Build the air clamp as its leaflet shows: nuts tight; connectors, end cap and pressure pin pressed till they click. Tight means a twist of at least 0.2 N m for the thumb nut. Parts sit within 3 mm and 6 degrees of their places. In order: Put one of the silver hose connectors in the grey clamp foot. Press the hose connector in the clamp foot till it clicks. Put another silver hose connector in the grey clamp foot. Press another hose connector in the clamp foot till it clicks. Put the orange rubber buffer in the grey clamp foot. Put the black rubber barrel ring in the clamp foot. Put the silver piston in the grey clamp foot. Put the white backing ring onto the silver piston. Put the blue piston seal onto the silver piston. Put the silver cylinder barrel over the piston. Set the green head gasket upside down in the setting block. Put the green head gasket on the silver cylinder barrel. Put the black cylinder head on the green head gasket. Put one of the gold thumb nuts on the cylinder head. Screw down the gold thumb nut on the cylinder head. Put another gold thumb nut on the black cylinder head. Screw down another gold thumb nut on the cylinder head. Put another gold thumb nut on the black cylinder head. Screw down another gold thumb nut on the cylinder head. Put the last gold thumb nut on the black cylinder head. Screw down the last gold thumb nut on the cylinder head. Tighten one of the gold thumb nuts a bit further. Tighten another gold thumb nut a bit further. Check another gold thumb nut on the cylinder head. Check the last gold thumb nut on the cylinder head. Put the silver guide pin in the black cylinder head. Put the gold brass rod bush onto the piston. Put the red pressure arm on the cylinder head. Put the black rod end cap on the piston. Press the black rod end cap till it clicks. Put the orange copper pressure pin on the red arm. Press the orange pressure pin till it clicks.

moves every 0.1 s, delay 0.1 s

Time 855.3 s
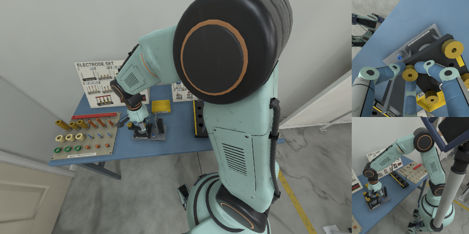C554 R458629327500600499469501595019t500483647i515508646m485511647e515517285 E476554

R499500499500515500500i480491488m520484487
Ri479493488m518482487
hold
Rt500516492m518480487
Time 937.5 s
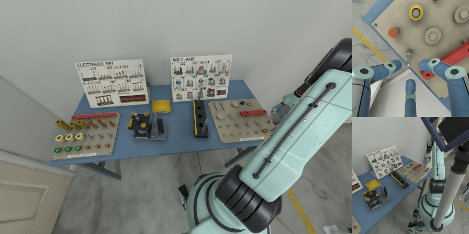C554 R652639355500600500453500588033t500475647i521513647m479513647e592536306 E476554

hold
hold
R501502499t500502499i497498499m503498499
R502504499t500507497i491495496m509494496
R502507499t500503499i497498499m503498499
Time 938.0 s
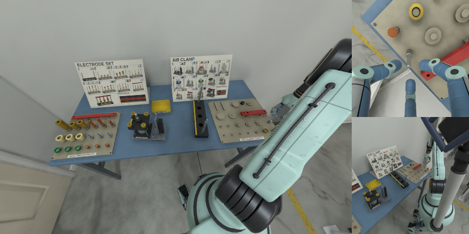C554 R652640355500600500453500588032t500476646i521512646m479512646e593536307 E476554

R501509499t500507498i492495497m508495497
R501510499t500499501i501500501m500500501
R501509500t500505498i493496497m507496497
R500508500t500497502i505503503m495503503
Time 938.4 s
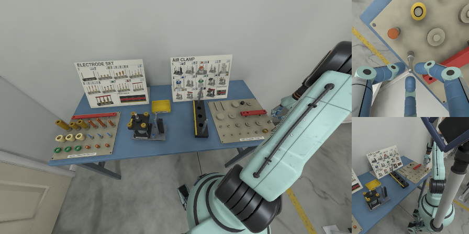C554 R653644355500600500453500588017t500482644i514508644m486508644e594538307 E476554

R500506501t500497502
R500504500
hold
R500500500
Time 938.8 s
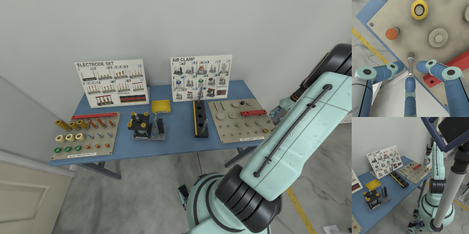C554 R653646355500600500453500588025t500479646i518510646m482510647e595539308 E476554

hold
Rt500505500i495497500m505497500
hold
R499501499t500505500i495497500m505497500
Rt500505500i495497500m505497500
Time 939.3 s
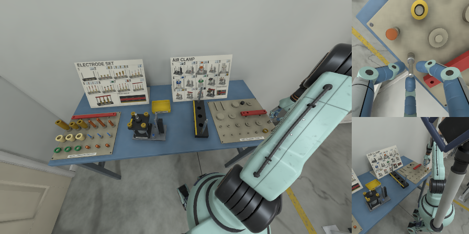C554 R653646355500600500453500588019t500483647i515509647m485509647e595539308 E476554

Rt500505500i495497500m505497500
Rt500505500i495497500m505497500
Rt500505500i495497499m505497499
Rt500505500i495497499m506497499
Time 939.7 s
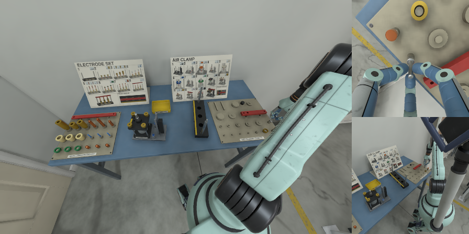C554 R653647355500600500453500588007t500489647i510506647m490506647e595539308 E476554

Rt500503498i495497497m505497497
Rt500507495i489494493m511493493
Rt500512492i483490488m517490488
hold
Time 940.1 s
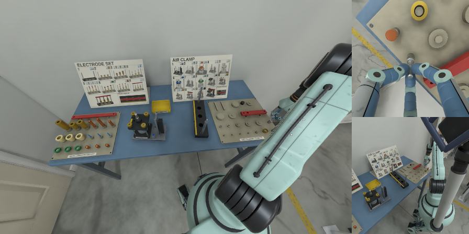C554 R653647355500600500453500588003t500490647i508505647m492505647e595539308 E476554

hold
R500498500
R499496500
R499495500
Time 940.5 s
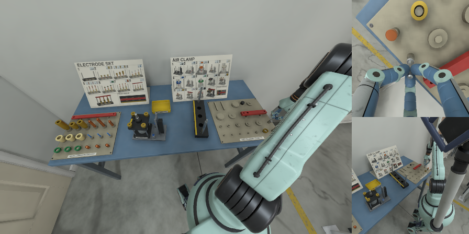C554 R653646355500600500453500588002t500490646i508504646m492504647e595539308 E476554

R500494500
R500491500
R500489500
R500488501
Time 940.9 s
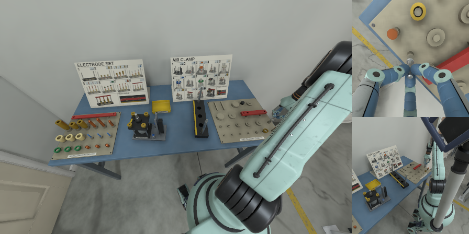C554 R652643355500600500453500588002t500490646i508504646m492504647e594538307 E476554

R501487501500500501500
R501480501
R500472501
R494468500
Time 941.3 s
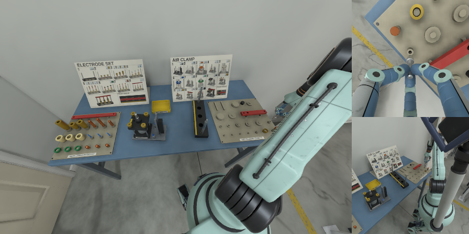C554 R653635355499600500453500588002t500490646i508504646m492504647e592536306 E476554

R487468501
R474474503
R462481505
R455485505
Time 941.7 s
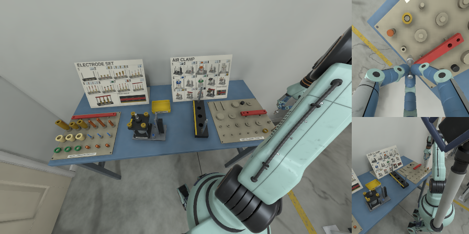C554 R644623356500600500453500588002t500490646i508504646m492504647e586529303 E476554

R455486504
R455487504
R455488505
R454489505
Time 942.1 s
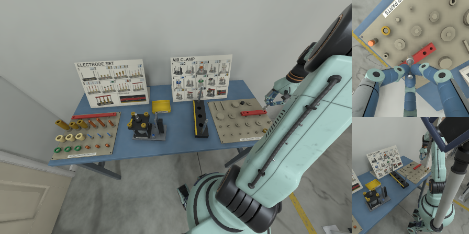C554 R624617358500600500453500588002t500490646i508504646m492504647e573521299 E476554

R453490505
R454490505
R455490504
R455491503
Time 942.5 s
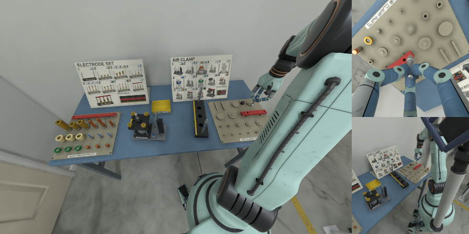C554 R604612360500600500453500588002t500490646i508504646m492504647e562516294 E476554

R454492502
R454494501
R455495500
R455495500
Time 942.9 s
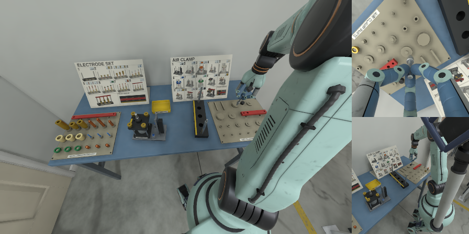C554 R584609361500600500453500588002t500490646i508504646m492504647e553512288 E476554

R456495500
R456495501
R456494501
R455493500
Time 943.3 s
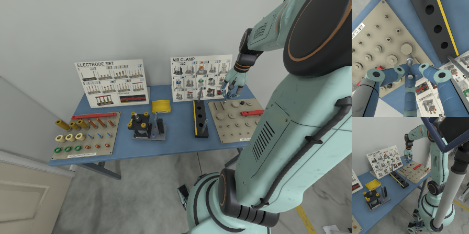C554 R564607361500600500453500588002t500490646i508504646m492504646e547510283 E476554

R454492499i485491490
R455493499
R455495500
R454495501
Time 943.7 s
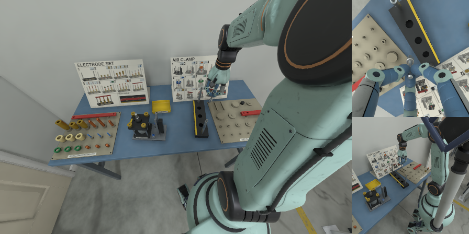C554 R544604360500600500453500588002t500490646i508504646m492504646e543509280 E476554

R452494500
R452494499
R453495498
R454497497
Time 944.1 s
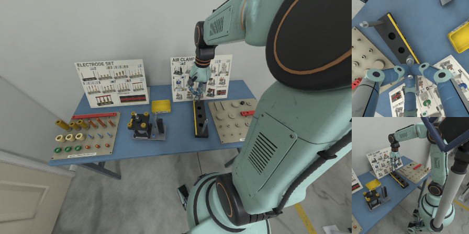C554 R523602360500600500453500588002t500490646i508504646m492504646e539509280 E476554

R454499495
R455500495
R455500495
R454500494
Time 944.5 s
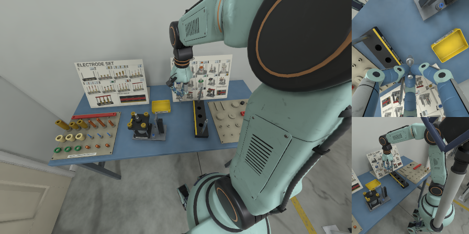C554 R503601358500600500453500588002t500490646i508504646m492504646e535510282 E476554

R452502493
R453501492
R454499492
R455498492
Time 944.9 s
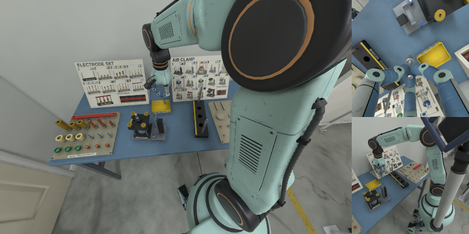C554 R482601354500600500453500588002t500491646i508504646m492504646e529512285 E476554

R455498493
R455499493
R456499492
R459499490
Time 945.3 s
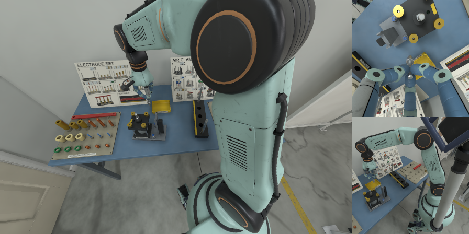C554 R462601351500600500453500588002t500491646i508504646m492504646e520516289 E476554

R462499489
R466501488
R472503487
R483505483
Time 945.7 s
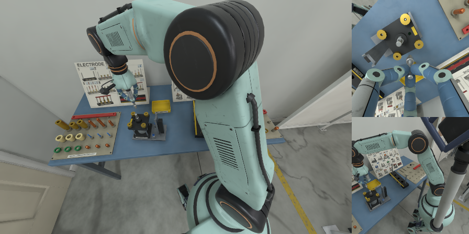C554 R446601346500600500453500588002t500491646i508504646m492504646e512520290 E476554

R492508480
R498509482
R500511487
R500513493
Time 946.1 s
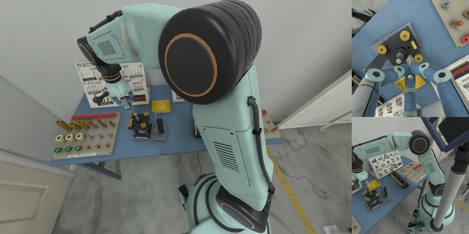C554 R443605338499600500453500588002t500491646i508504646m492504646e510520288 E476554

R500512497
R500510499
R499508500
hold
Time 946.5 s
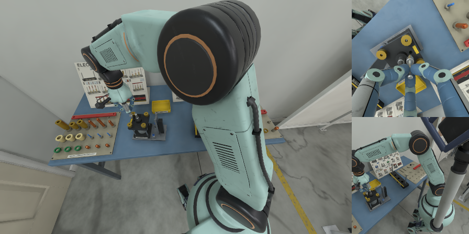C554 R443609337499600500453500588002t500491646i508504646m492504646e510520288 E476554

hold
hold
R500502500
R500504500501500499500
R500506500
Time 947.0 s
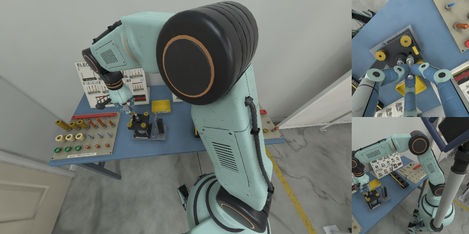C554 R442610337499600500453500588002t500491646i508504646m492504646e509520288 E476554

R500508500501500499500
R500508500502500499500
R500507500
R500506500501500500500
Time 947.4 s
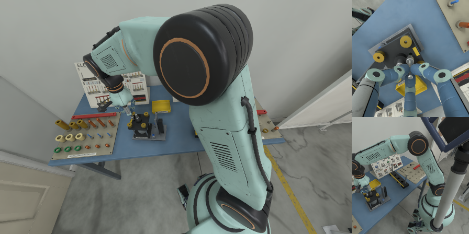C554 R442614337501600502453499588002t500491646i508504646m492504646e508521288 E476554

R500505500
R500503500
hold
hold
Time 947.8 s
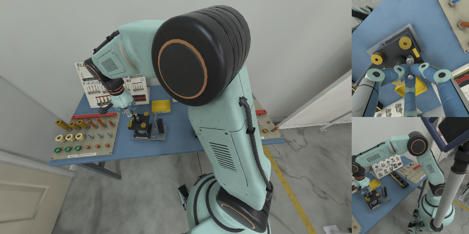C554 R442616337501600503453498588002t500491646i508504646m492504646e508521289 E476554

hold
R500500501
hold
R500501501
R500502501
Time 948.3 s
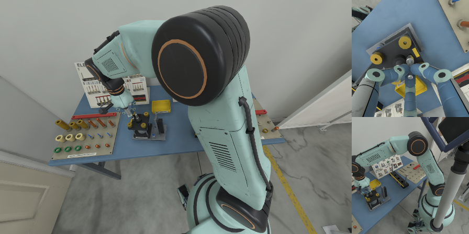C554 R442616337501600503453498588002t500491646i508504646m492504646e508521289 E476554

R500502501
R499502500
hold
hold
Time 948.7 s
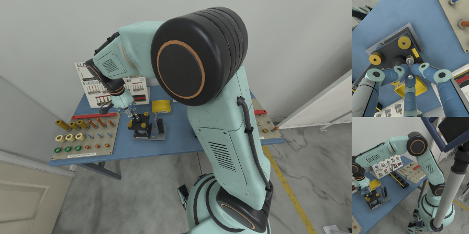C554 R442617338501600503453498588002t500491646i508504646m492504646e507522289 E476554

hold
R501502500
R501504499
R501504499i486490490m516490489
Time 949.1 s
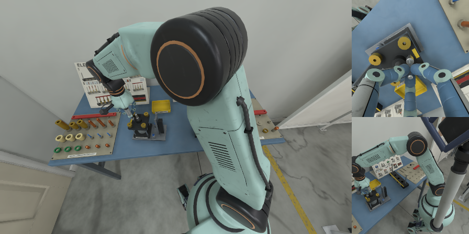C554 R442618337501600503453498588002t500491646i508504646m492504646e507522289 E476554

R500503499
hold
R500501500
hold
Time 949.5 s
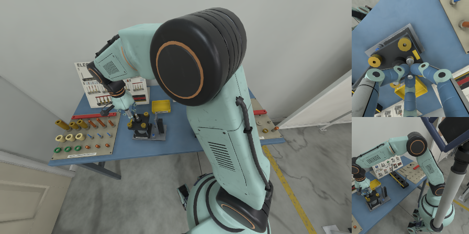C554 R442619337501600503453498588002t500490646i508504646m492504646e507522289 E476554

hold
hold
R501501500
R501503500
R500504500t500512493i486492491
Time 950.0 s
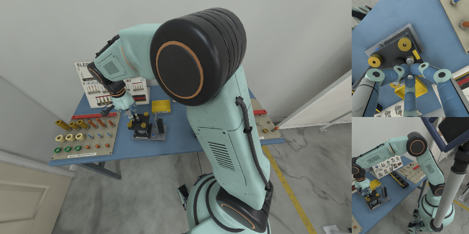C554 R443619337501600503453498588002t500490646i508504646m492504646e507522289 E476554

R499504500
hold
R500501500
hold
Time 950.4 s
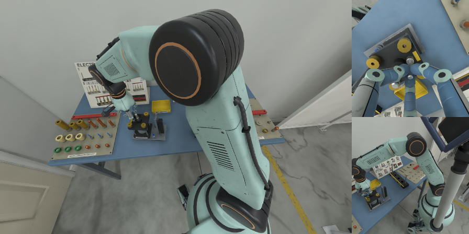C554 R442620337501600503453498588002t500490646i508504646m492504646e507522290 E476554

hold
R500501500
R500502500
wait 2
Rt500506497i493495496m508495495
Rt500500501i499500500m501500500
Rt500498500i502501500m498501500
Rt500496500i503502500m497502500
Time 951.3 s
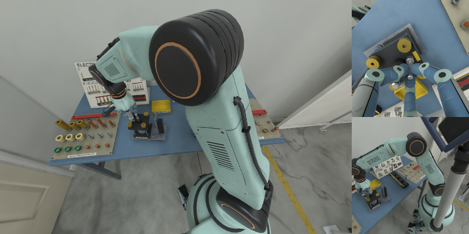C554 R442621337501600503453498588005t500489647i509505647m491505647e507523290 E476554

Rt500493499i507504499m493504499
Rt500492500i507504500m493505500
Rt500496500i505503500m495503500
Rt500499501i502501501
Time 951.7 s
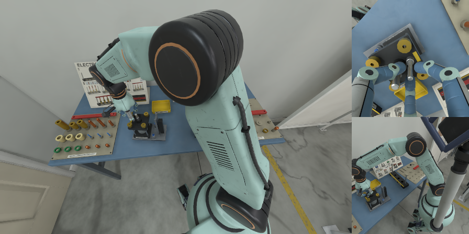C554 R442621337501600503453498588021t500481646i516509646m484509646e507523290 E476554

hold
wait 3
R499493500t500488500i510506500m490506500
R500485501
R501478501499500500500
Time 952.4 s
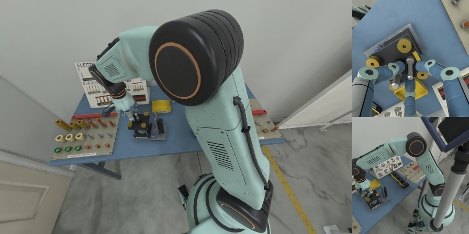C554 R442620337501600503453498588026t500479647i518510647m482510646e507522289 E476554

R503474501498500500500
R510475504
R520478508499500501500
R534488511
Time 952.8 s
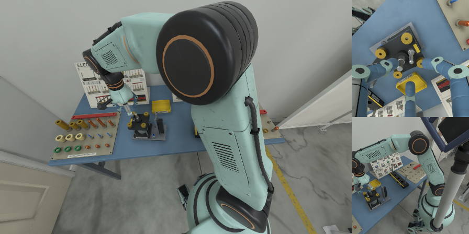C554 R444609338501600501453499588044t500470647i526515647m474515646e510520288 E476554

R545497512
R550501513
R550501514
R549502513
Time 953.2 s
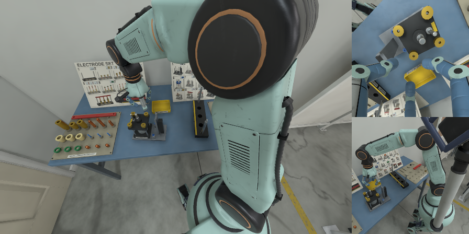C554 R462607343499600501453499588044t500470647i526515647m474515646e521515285 E476554

R549502512
R550500512
R551500512
R550500513
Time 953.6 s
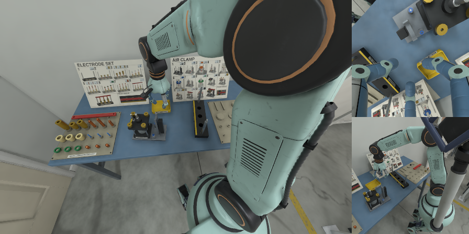C554 R484607349499600501453499588044t500470647i526515647m474515646e530511282 E476554

R549500514
R549501515
R550502515
R549502512
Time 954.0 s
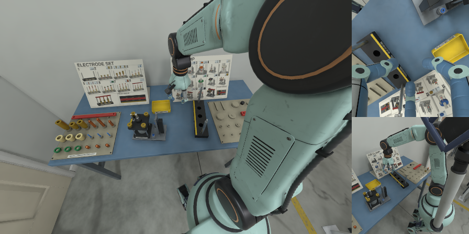C554 R506607355499600500453499588044t500470647i526515647m474515646e536510281 E476554

R548503508
R548507502
R549511498
R549511495
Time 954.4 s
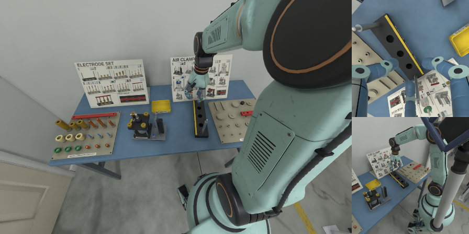C554 R528609359499600500453499588044t500470647i526515647m474515646e540509280 E476554

R549511493
R548511493
R548511495
R548511496
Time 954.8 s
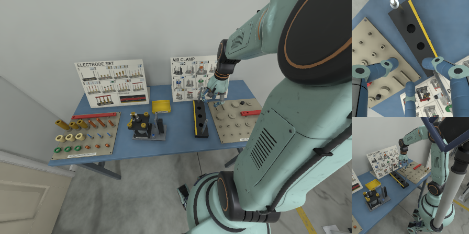C554 R552615356499600501453499588044t500470647i526515647m474515646e544509281 E476554

R548512496
R548511496
R548511496
R548511494
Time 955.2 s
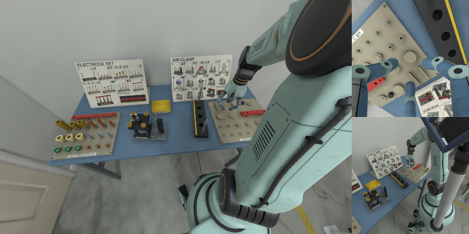C554 R570619354499600501453499588044t500470647i526515647m474515646e548510284 E476554

R549511493
R549513491
R549515490
R548515488
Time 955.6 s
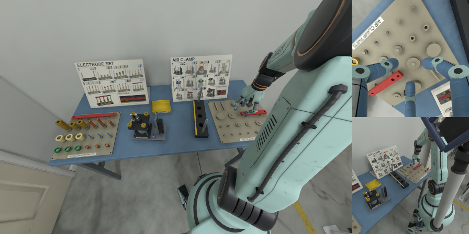C554 R592624351499600501453499588044t500470647i526515647m474515646e555512289 E476554

R548515486
R547516486
R546517486
R545516486
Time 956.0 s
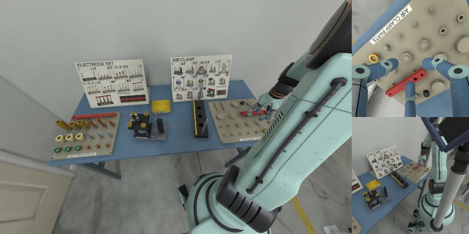C554 R615632345499600501453499588044t500470647i526515647m474515646e569517294 E476554

R543514487
R539514487
R533516488
R522520492
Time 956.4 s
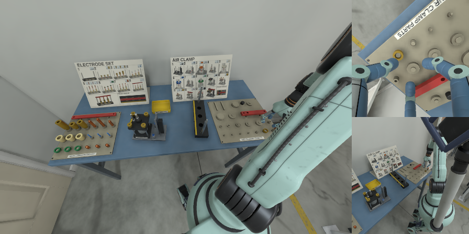C554 R632637339499600501453499588044t500470647i526515647m474515646e578521296 E476554

R511523496
R503522499
R499519500
R498514500
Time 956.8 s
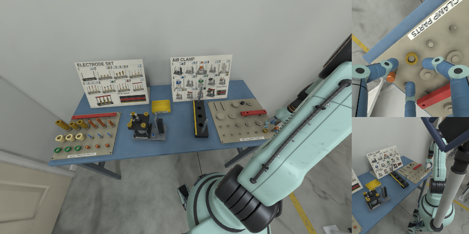C554 R638647337500600501453499588044t500470647i526515647m474515646e585526299 E476554

R498511500
R499507501
hold
hold
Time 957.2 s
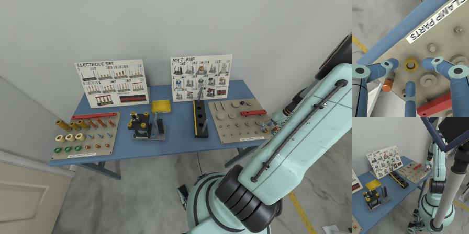C554 R637652337500600501453499588044t500470647i526515647m474515646e587528301 E476554

hold
R500502500
R500505500
R501508500
R501511500
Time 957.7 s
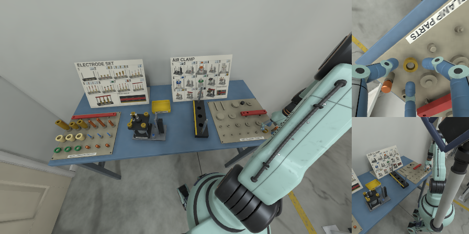C554 R637653337500600501453499588044t500470647i526515647m474515646e587529301 E476554

R500511500499500500500
R500510500
R500508500
R500506500
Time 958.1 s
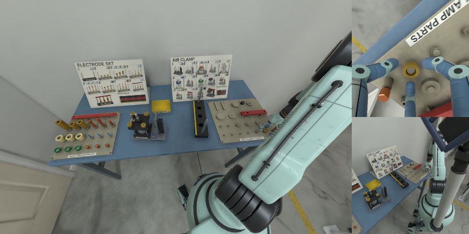C554 R638658337500600500453500588044t500470647i526515647m474515646e589532303 E476554

R500503500
hold
hold
R500499501t500505500i495497500m504498500
hold
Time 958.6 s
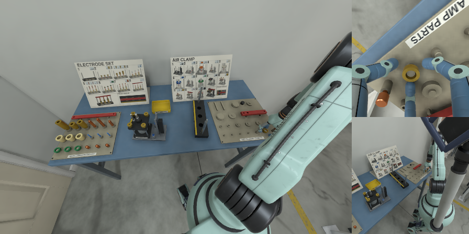C554 R638659337500600500453500588044t500470647i526515647m474515646e590532304 E476554

R500499501t500505500i495497500m504498500
Rt500505500i495497500m504498500
Rt500505500i495497500m504498500
Rt500505500i495497500m504498500
